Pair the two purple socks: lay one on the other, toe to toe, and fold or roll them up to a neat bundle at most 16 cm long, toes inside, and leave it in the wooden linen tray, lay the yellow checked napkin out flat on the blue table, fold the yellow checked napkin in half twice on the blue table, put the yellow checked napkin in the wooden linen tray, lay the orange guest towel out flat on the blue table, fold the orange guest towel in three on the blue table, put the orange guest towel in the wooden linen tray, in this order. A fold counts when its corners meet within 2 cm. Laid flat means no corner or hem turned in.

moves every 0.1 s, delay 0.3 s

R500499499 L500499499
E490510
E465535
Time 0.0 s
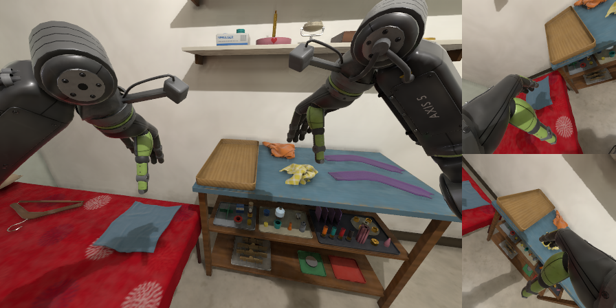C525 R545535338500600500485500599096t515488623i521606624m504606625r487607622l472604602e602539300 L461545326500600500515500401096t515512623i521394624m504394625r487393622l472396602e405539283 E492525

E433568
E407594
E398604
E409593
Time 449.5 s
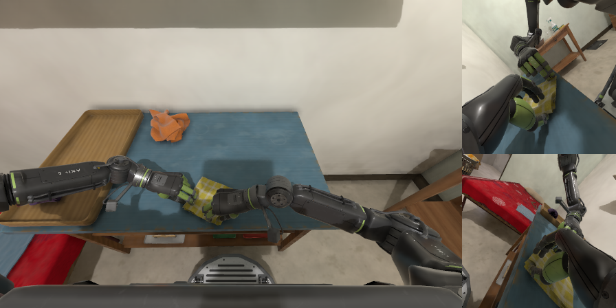C551 R493634294463593499407463497024t515527624i524567626m506567625r490541566l478540559e604603272 L467635307543590494411544512028t515474624i524432625m506432626r490460566l479461559e381563271 E500551

R507495496 L503500499501500510500
R506493498 L503501499501500510500
R504490498 L503500499502500510500
R503488498 L503500499502500510500
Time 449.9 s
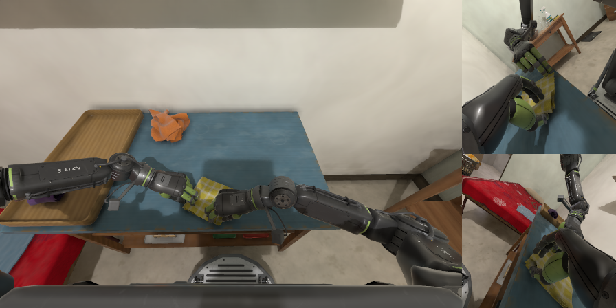C551 R496633293463593499407463497024t515527624i524567626m506567625r490541566l478540559e606602271 L467635307531595496406531513028t515474624i524432625m506432626r490460566l479461559e382559274 E500551

R503489499 L502499499501500507500
R502490499
R501492500 L500497499500500499500
R500494501 L498495499500500496500
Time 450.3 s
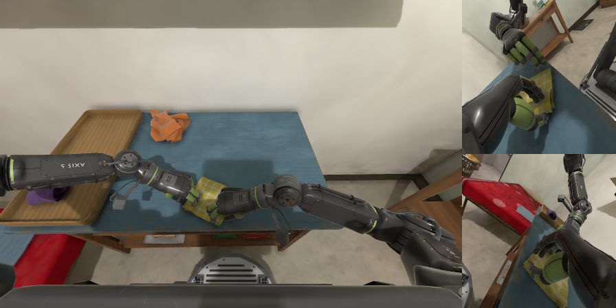C551 R497629292463593499407463497024t515527624i524567626m506567625r490541566l478540559e608600271 L468636307518598498403518513027t515474624i524432625m506432626r490460566l479461559e384554278 E500551

R499496502 L496490499499500494500
R497496502 L495485499499500493500
R497497503 L495482499499500493500
R497497504 L494481499499500493500
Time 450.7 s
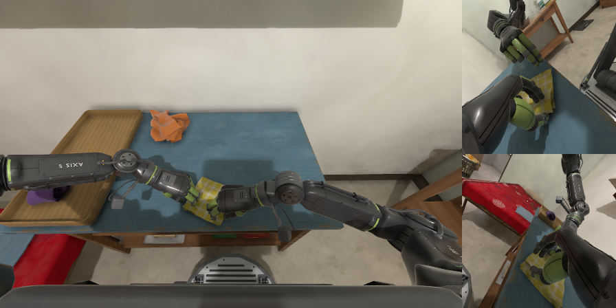C551 R497626293463593499407463497024t515527624i524567626m506567625r490541566l478540559e608600272 L467633307522597497403523513027t515474624i524432625m506432626r490460566l479461559e382555275 E500551

R498497504 L494483499499500493500
R498497503 L496485500499500493500
R498498502 L497490500499500494500
L499495500
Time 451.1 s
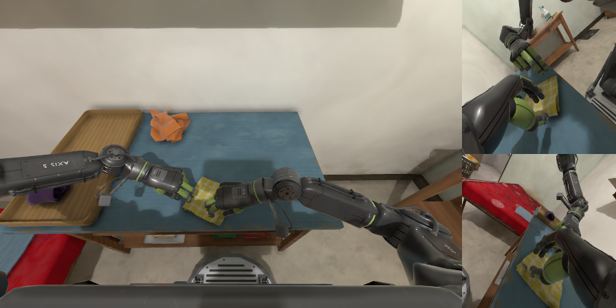C551 R495626295463593499407463497024t515527624i524567626m506567625r490541566l478540559e606600274 L465626307533594496406533513027t515474624i524432625m506432626r490460566l479461559e379555269 E500551

hold
hold
hold
hold
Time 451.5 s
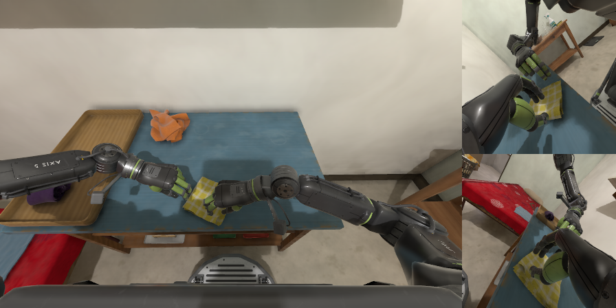C551 R495625296463593499407463497024t515527624i524567626m506567625r490541566l478540559e605600275 L464623307538592495408538512027t515474624i524432625m506432626r490460566l479461559e378556268 E500551

hold
hold
R501499498
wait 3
R498500497500495498500t500495500i500505500m500505500 L501502499500498498500i500501500m500501499
R495500495501490496500t500494500i500506500m500506500 L500506499500495496500i500499500
R493501494502488495500t500490500i500509500m500509500 L500510500500494495500t501495499i500502499m500503499
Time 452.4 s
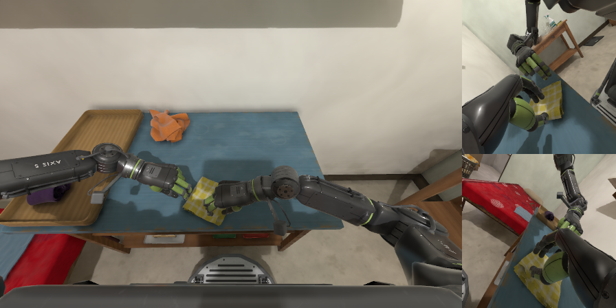C551 R495625295463593499407463497024t515527624i524567626m506567625r490541566l478540559e605600275 L464623307538593495408538512027t515474624i524432625m506432626r490460566l479461559e378556268 E500551

R492501492502488495500t500495500i500504500m500504500 L500511500500494495500t500498500i500502500m500502500
R492501491501489495500t500490500i500509500m500509500 L501512500500494495500t501495499
R491501490501489495500t500496500i500504500m500504500 L501512500500494495500t500500501i500502501
R491502490502488495500t500489500i500512500m500511500 L501512500500494495500t500497500i500501500m500502500
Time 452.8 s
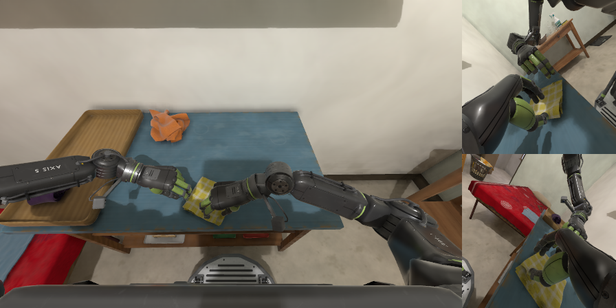C551 R493626293469595496407468483040t515519624i524574626m506574625r490541566l478540559e600599281 L464627307543590497410543506024t515472624i524433625m506434625r490460566l479461559e378559266 E500551

R492502490502488495500t500496500i500504500m500504500 L501510500500494495500t500501501i500502500m500501501
R493502491501489495500t500488500i500512500m500512500 L501508499500494495500t500496499i500503499m500502499
R494503493501489495500t500495500i500504500m500504500 L502506499500494497500t500501500i500499500m500499500
R495503495501488496500t500487500i500512500m500513500 L504503499500496503500i500500501m500500501
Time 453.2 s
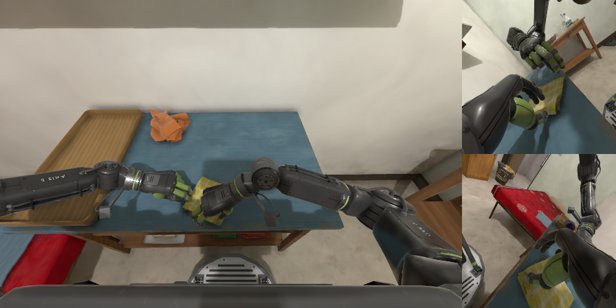C551 R488627289478597493409477464060t515509624i524585626m506584626r490541566l478540559e592598288 L465633308551586502414551497020t515470624i524435625m506436625r490460566l479461559e378563264 E500551

R497503496501489496500t500491500 L506500498500499509500i500500501m500499501
R499505497501494497500 L505499499500500507500i500501500
R500507499501498499500 L502498499500500503500
R500509499
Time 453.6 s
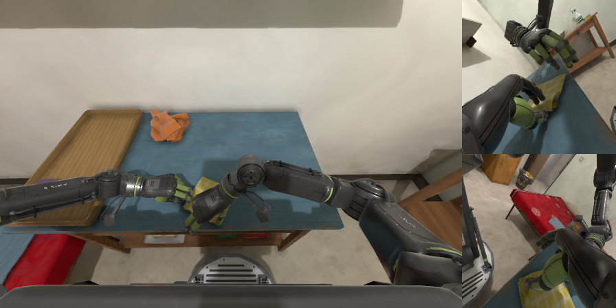C551 R486629287485598491415483451080t515499625i524594626m506594626r490541566l478540559e585597293 L466635308550587504414550492020t515470624i524435626m506435626r490460566l479461559e378563263 E500551

R500509499
R501508499
R501506499
hold
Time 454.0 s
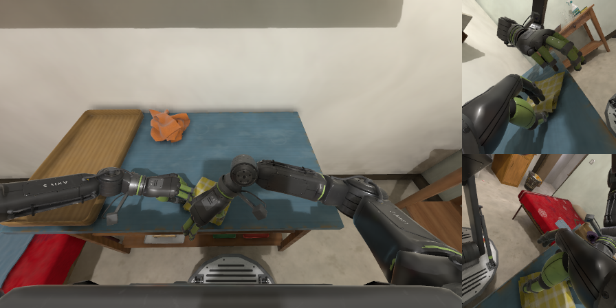C551 R486633286487599492416485448088t515495625i524598626m506599626r490541566l478540559e584598292 L466635308545589504411546492020t515470624i524436625m506435625r490460566l479461559e378562264 E500551

hold
R499499500
R498499501
R497499501
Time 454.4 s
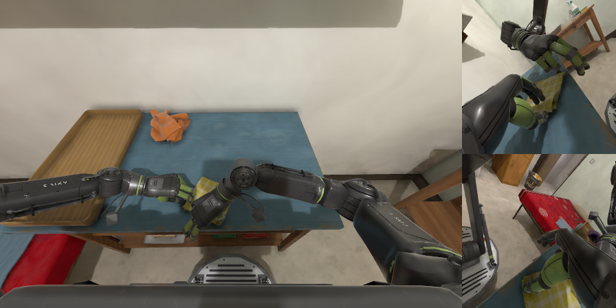C551 R486635286487599492416485448088t515495625i524598626m506599626r490541566l478540559e584599292 L466635308545589504411546492020t515470624i524436625m506435625r490460566l479461559e378562264 E500551

R496499502
R497500502
R498500501t500501500
hold
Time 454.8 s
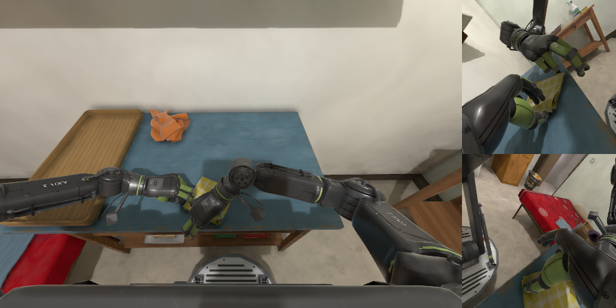C551 R484635287487599492416485448088t515495625i524598626m506599626r490541566l478540559e582599292 L466635308546589504411546492020t515470624i524436625m506435625r490460566l479461559e378562264 E500551

R500499499
R501497499 L500496499
R501494499 L499493500
R502490499 L497488500
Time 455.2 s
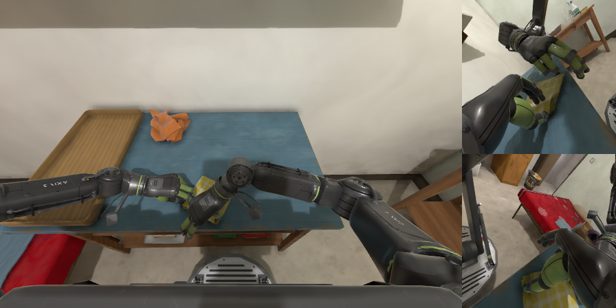C551 R484635288487599492416485448088t515495624i524598626m506599626r490541566l478540559e581599292 L466635308546589504411546492020t515470624i524436625m506435625r490460566l479461559e378562264 E500551

R502487498 L496484499
R503486498 L496482499
R503486498 L496483499
R502487499 L496485499
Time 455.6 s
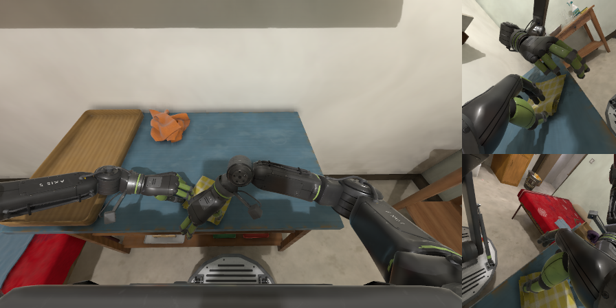C551 R484632287487599492416485448087t515496624i524598626m506599626r490541566l478540559e582598293 L465631308546589504411546492020t515470624i524436625m506435625r490460566l479461559e377560262 E500551

R501489500 L497488499
R501494499e501495504 L499492499
hold
hold
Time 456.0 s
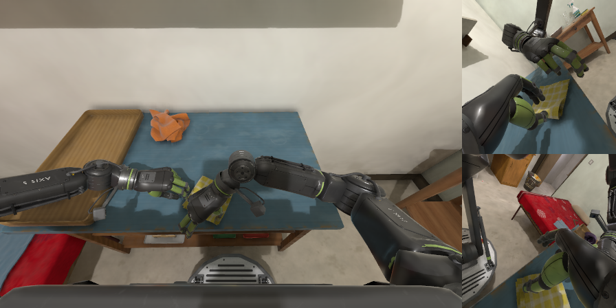C551 R485626287487599492416485448087t515496624i524598626m506599626r490541566l478540559e582596295 L463624308545589504411546492020t515470624i524436625m506435625r490460566l479461559e375557259 E500551

hold
R505499507502500497500 L496498495500498498500t500502500i500498500m500499500
R509500516503500495500 L492496491501495497500t500504500i500496500m500497500
R512500522504500494500 L490495487501494496500i500497500
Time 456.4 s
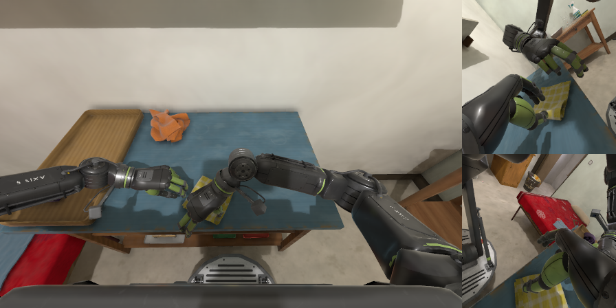C551 R485626287487599492416485448087t515496624i524598626m506599626r490541566l478540559e583595295 L462623308546589504411546492020t515470624i524436625m506435625r490460566l479461559e375557258 E500551

R515500526504500493500 L489494485501494496500t500503500i500497500m500497500
R517500528504500493500 L487494484501494496500t500502500i500498500m500498500
R518501529505500493500 L487493483501494496500t500503500i500497500m500497500
R517502527505500493500 L487493482501495495500
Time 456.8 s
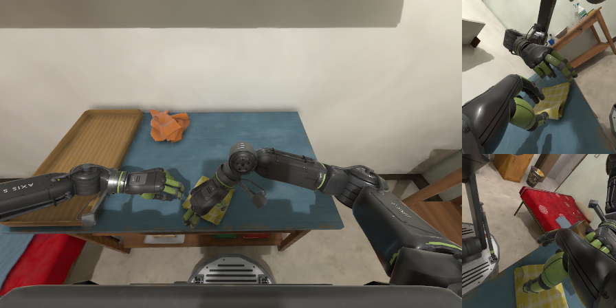C551 R490626296496600497415495447087t515496624i524598626m506599626r490541566l478540559e583590298 L458622303550586509415551486027t515474624i524432625m506432625r490460566l479461559e373555249 E500551

R514502523504500493500 L487494482501495496500t500504500i500497500m500497500
R510502517504500493500 L488495482501494496500
R506502511504500494500 L490495481501494496500t500503500i500496500m500497500
R503504505503500496500 L493497482500495496500e501494478
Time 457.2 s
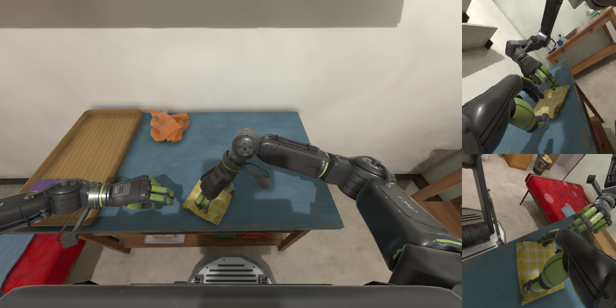C551 R496627307505600503415506447087t515496624i524598626m506599626r490541566l478540559e584585301 L453619297554583514419556480032t515477624i524430625m506429626r490460566l479461559e371552237 E500551

R501508501 L496498483501495496500t500502500m500498500
R501511499 L499500484501496495500
R501511499 L501501485502497494500i500499500m500498500
R501510499 L502506485502498494500m500499500
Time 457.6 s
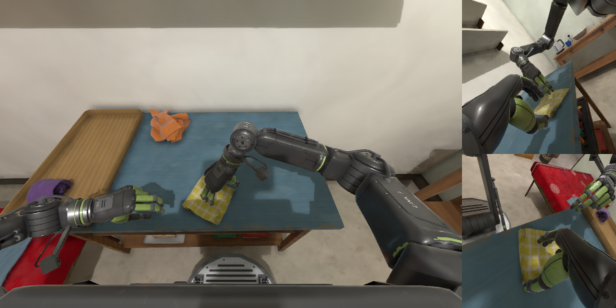C551 R499628312512599507416514448087t515496624i524598626m506599626r490541566l478540559e582584302 L449617290557580520425560474039t515480624i524426625m506426626r490460566l479461559e371547227 E500551

R500507500 L503509484503499494500t500501501m500499500
L505511484503499494500
L506512485502498494500t500501500i500499500m500499500
R500499498500504500500 L506513487502498494500
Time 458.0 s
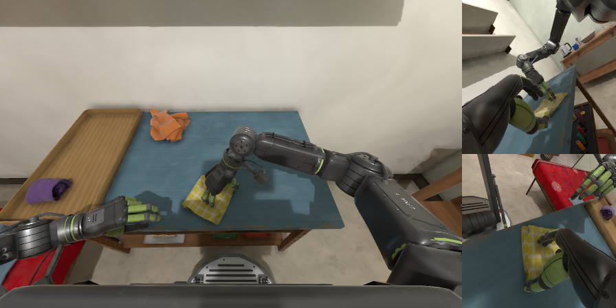C551 R498633312512599507416514448087t515496624i524598626m506599626r490541566l478540559e582586301 L449619283564573526432569473042t515481624i524425625m507425626r490460566l479461559e371547226 E500551

R500499497500508500500e504498497 L506513488502498494500t500501500i500499500m500499500e499509522
R499499494500510501500 L507513490502498494500
R498500492500510501500 L507513493503499495500
R497500489500510500500 L506513495502500497500
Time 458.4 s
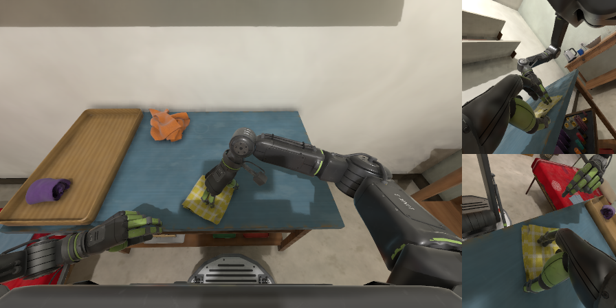C551 R498633312513599507414514451087t515496624i524598626m506599626r490541566l478540559e583586301 L452624278569566529439575474043t515482624i524424625m507424626r490460566l479461559e371551233 E500551

R496498488501510500500 L506512496501500498500e503515511
R495499485500509500500 L506513497501500498500
R495499484500509500500 L506513497
R494499484500510500500 L506513499501500499500
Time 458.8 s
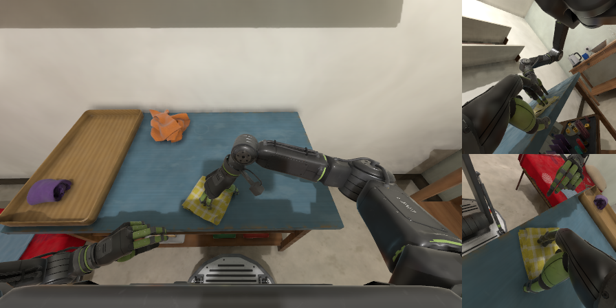C551 R497634307513599505407514466087t515496624i524598626m506599626r490541566l478540559e584588299 L454631275573560532445580475044t515483625i524424625m507423626r490460566l479461559e372558241 E500551

R494499483500510500500 L505512499
R494499482500509500500 L504510499500500499500
R494499483500509500500 L504508499500500498500
R495499484500510500500 L503504499501500499500
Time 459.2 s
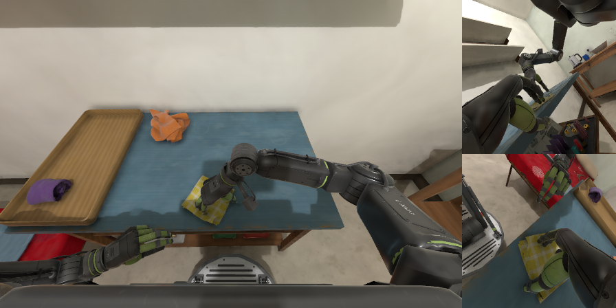C551 R494634301514599503403514478087t515496624i524598626m506599626r490541566l478540559e584591298 L456636275574558533447581476044t515483625i524424625m507423626r490460566l479461559e373564246 E500551

R495500484500510500500
R495500486500509500500
R496500487500509500500
R497500489500510500500
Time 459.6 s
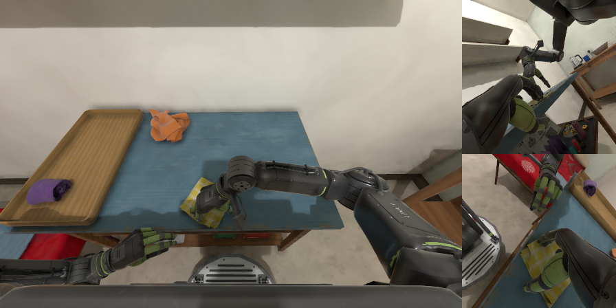C551 R491634293514599501401514494087t515496624i524598626m506599626r490541566l478540559e583594296 L457639275575557534448582477044t515483625i524424625m507423626r490460566l479461559e374567248 E500551

R498500491500510500500
R499499493500509500500
R499499495500509500500
hold
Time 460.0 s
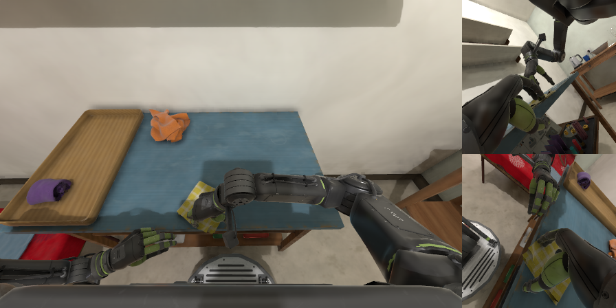C551 R490634289514599499401514507087t515496624i524598626m506599626r490541566l478540559e581598294 L457639275575557534448582477044t515483625i524424625m507423626r490460566l479461559e374567248 E500551

hold
R501497500
R502494501501499500500
R502489501501498500500
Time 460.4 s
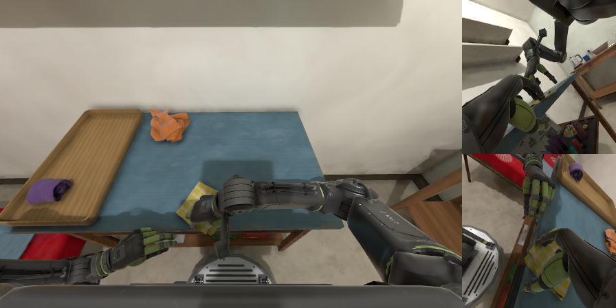C551 R489634287514599497402514517087t515496624i524598626m506599626r490541566l478540559e580599293 L457639275575557534448582477044t515483625i524424625m507423626r490460566l479461559e374567248 E500551

R503486502500498500500
R503486503
R504487504500498501500t500503500i500497500m500497500
R505488504500497504500t500505501i500499500m500498500
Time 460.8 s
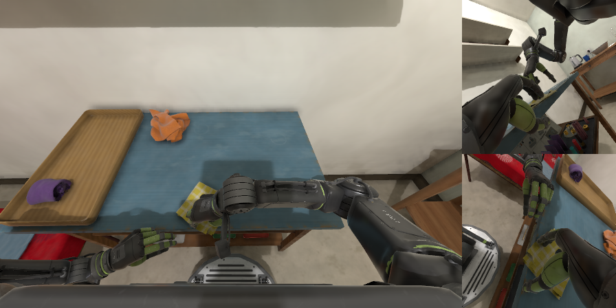C551 R489631288514599498402514515087t515496624i524598626m506599626r490541566l478540559e580597295 L457639275575557534448582477044t515483625i524424625m507423626r490460566l479461559e374567248 E500551

R507489506500496507500t500504500i500498500m500496500
R509490509500495509500t500503500i500497500m500496500
R510490512500495509500m500496500
R511490513500495509500t500503500i500497500m500495500
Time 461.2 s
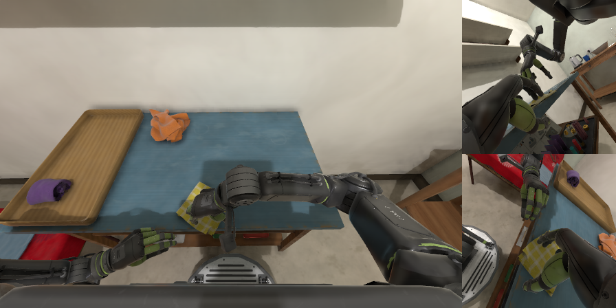C551 R491626290510599499401510512082t515499625i524596626m506597626r490541566l478540559e584595295 L457639275575557534448582477044t515483625i524424625m507423626r490460566l479461559e374567248 E500551

R511491514500495509500i500497500m500495500
R511492515500495509500t500503500m500495500
R511492515500495509500t500508500i500492500m500495500
R511492514501495509500t500504500i500492500m500495500
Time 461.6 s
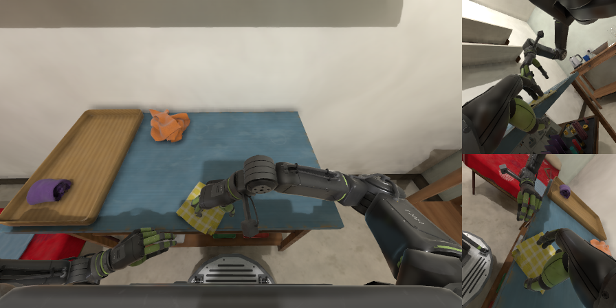C551 R494621295497600499400497504074t515502625i524592626m506591626r490541566l478540559e594592292 L457639275575557534448582477044t515483625i524424625m507423626r490460566l479461559e374567248 E500551

R511493512501495509500t500507500i500491500m500495500
R510494510500495509500t500502500i500497500m500495500
R508495509500496508500t500502500i500496500m500495500
R504497505500498505500t500503500
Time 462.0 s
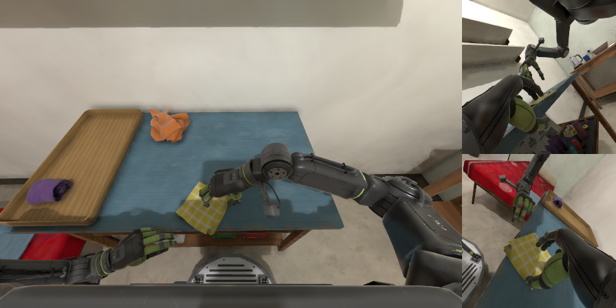C551 R498618302482598499402482495060t515509625i524583626m506584626r490541566l478540559e602590288 L457639275575557534448582477044t515483625i524424625m507423626r490460566l479461559e374567248 E500551

hold
R501500499t500503500
Ri500498499m500498499
Ri500500499m500500499
